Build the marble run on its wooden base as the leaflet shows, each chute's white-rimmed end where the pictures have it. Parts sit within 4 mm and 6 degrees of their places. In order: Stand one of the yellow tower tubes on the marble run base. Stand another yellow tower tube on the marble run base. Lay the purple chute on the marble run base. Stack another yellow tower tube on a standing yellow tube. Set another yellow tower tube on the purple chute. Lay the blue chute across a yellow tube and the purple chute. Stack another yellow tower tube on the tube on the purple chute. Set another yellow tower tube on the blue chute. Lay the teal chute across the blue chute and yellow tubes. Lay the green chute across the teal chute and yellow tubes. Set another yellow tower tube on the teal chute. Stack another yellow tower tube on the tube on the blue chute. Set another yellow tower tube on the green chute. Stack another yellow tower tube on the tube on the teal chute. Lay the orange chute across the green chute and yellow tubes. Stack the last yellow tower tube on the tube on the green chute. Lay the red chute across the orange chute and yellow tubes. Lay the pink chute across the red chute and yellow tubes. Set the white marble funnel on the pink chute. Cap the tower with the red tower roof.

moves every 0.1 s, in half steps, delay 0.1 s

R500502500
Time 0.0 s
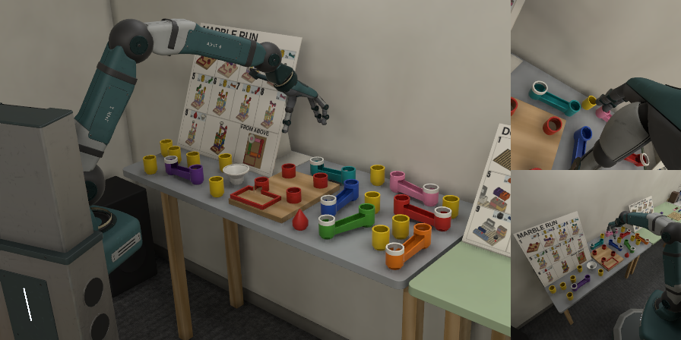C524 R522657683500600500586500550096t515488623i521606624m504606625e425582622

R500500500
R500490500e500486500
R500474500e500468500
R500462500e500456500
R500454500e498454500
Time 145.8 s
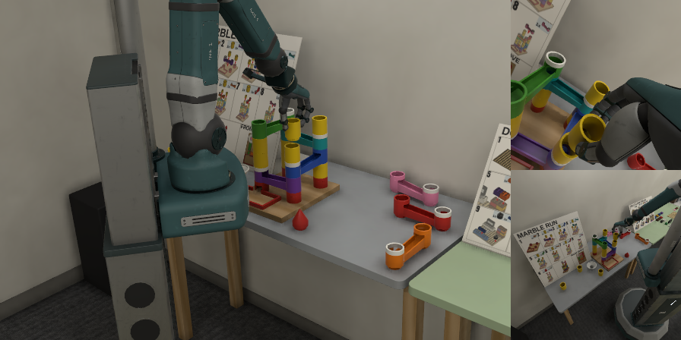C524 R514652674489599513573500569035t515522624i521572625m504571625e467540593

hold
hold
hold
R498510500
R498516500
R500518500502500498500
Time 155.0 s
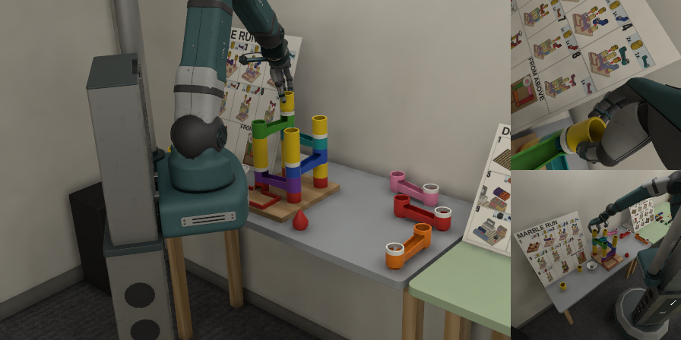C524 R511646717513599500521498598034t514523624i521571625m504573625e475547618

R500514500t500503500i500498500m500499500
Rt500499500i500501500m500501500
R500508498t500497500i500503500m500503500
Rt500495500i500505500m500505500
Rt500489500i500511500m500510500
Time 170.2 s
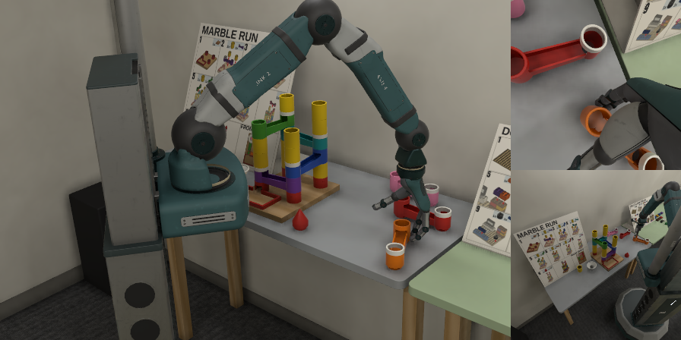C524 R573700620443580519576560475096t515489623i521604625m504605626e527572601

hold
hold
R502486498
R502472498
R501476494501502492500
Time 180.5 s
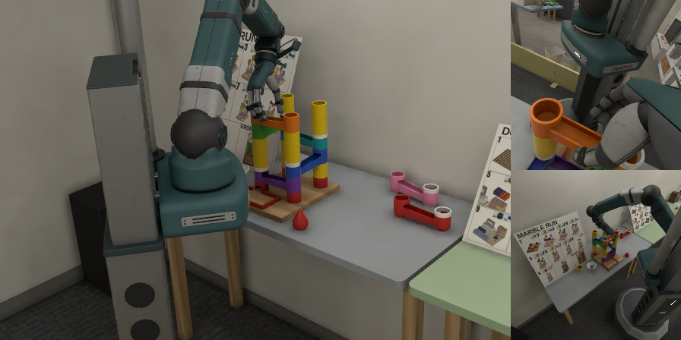C524 R501648685529592475429504429050t515515624i521579625m504579625e479564642

R429470525520518466500t500499500i500501500m500501500
R433490541526526467500t500497500i500503500m500503500
R439510560532532467500
R450530577537540470500
R458548588543548474500
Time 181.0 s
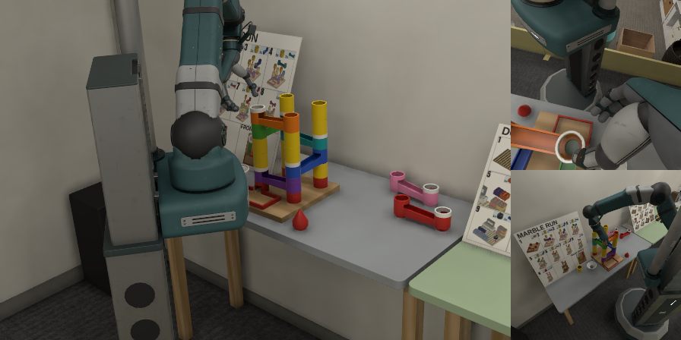C524 R481642697554583486422542453055t515512624i521582625m504582625e467558637

R469562585544552481500
R476572576546552487500
R479578564547554491500
R480580556547556497500
R480582554546554501500
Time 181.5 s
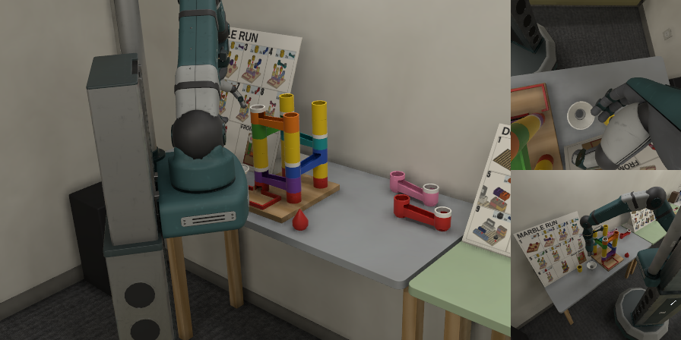C524 R473658717559580489421560514055t515512624i521582625m504582625e463561642

R478582554548552507500
R476580552549552511500
R477576548549550515500
R479570546546546519500
R479566542544540521500
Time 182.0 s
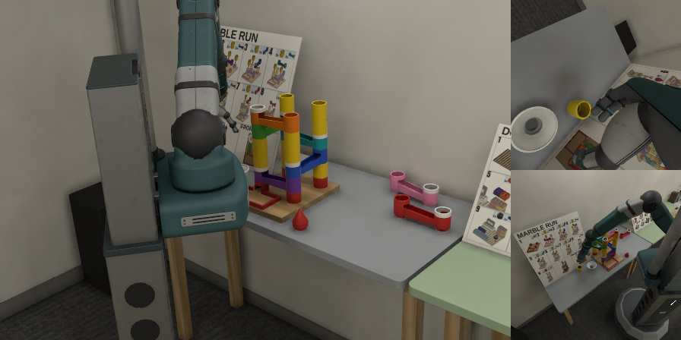C524 R467678731547588498438535570056t515512624i521582625m504582625e462565646

R482558536538532520500
R487552531532524518500
R491544523525518515500
R494534517517514510500
R497522510511508507500
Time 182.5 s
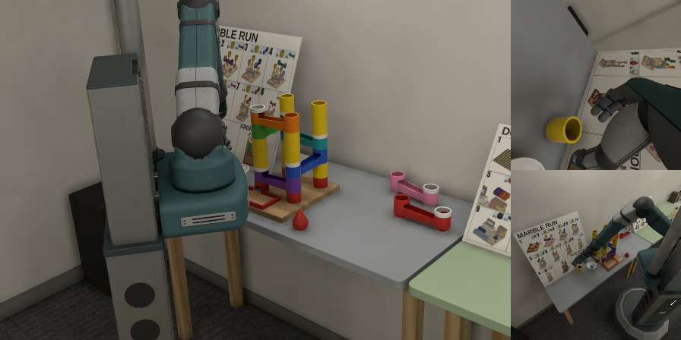C524 R462690740534593513455504589056t515512624i521582625m504582625e461571652

hold
hold
R500506498
R500522500
R500540500
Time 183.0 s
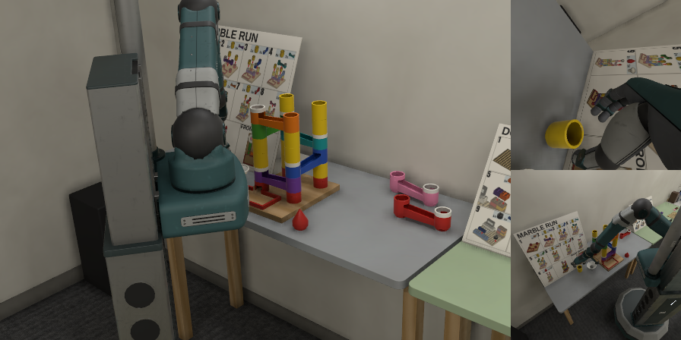C524 R462692741532593516457500590056t515512624i521582625m504582625e461573653

R502548500
R502544500t501503500i500496500m500496500
R500532500t501505500i500497500m500499500
R498520500t500506500i500496500m500496500
R498514500t500503500i500496500m500496500
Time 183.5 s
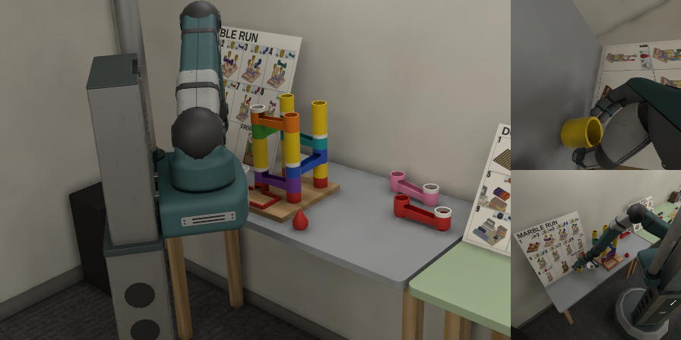C524 R462702741532593516457500590050t515515624i521579625m504580625e461580658

Rt500504500m500498500
R500506502i500496500m500496500
R500506502t500503500i500495500m500495500
Rt500503500
Rt500503500i500496500m500495500
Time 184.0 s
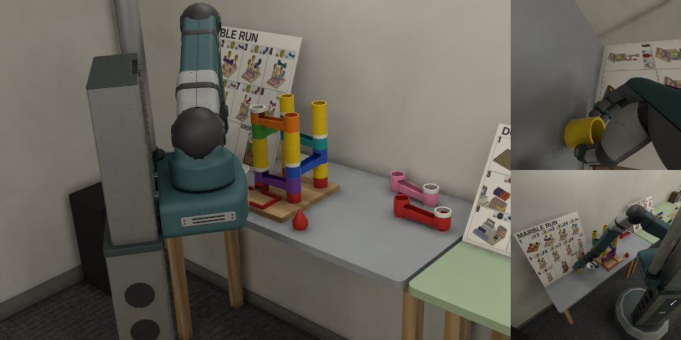C524 R462703742532593516457500590040t515519624i521573625m504574625e461581658

Rt500501500i501500500m501500500
Rt500505499i500497499m500499499
R500502498t501511498i500494499m500498499
R502484498t501513498i499492499m500496499
R508462499t501511498
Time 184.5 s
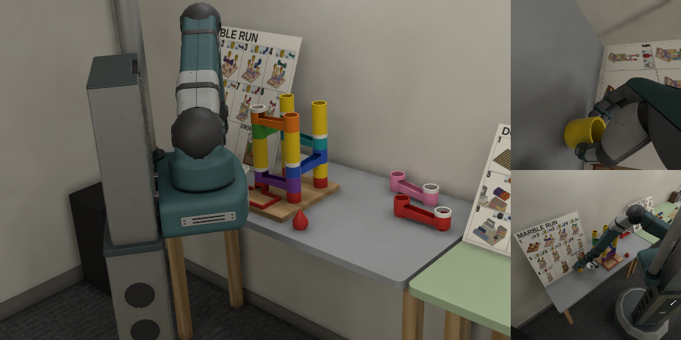C524 R462703741532593516457500590036t515521624i521572625m504573625e461581658

R520438498498504500500t501512498i500491498m500495499
R531424493498506500500m500494499
R543414491496508500500
R554410488496510500500
R560412486496510500500
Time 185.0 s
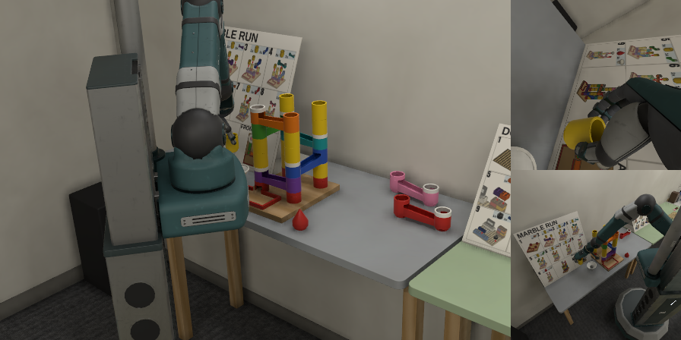C524 R470683740533594512461501592035t516521624i522571625m504572625e464569650

R562412484496512500500
R560414482498512500500
R558414480500512500500
R555414478500510500500
R551414475500510500500
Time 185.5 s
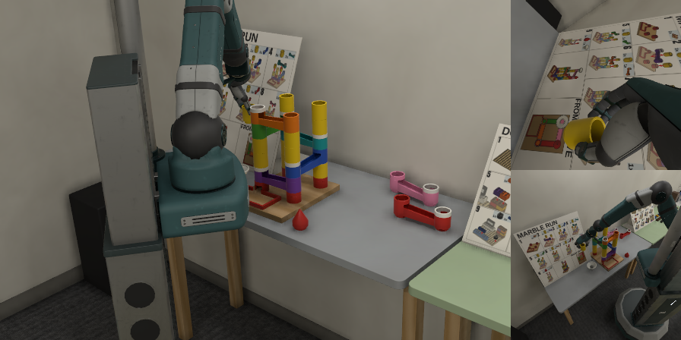C524 R485659735534594508471502596035t516521624i522571625m504571625e468557636

R552410469500510500500
R552410461500510500500
R555418456502512500500
R557428452502514498500
R559446454502512498500
